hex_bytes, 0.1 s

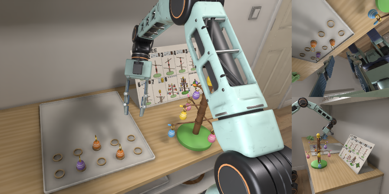R -7 480 604, -5 81 -59, 99 -1 -10, 44. Base. Camera 1424, 4 57 82, 100 -7 0

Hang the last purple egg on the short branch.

7D970F8C584876184FAEE800800800
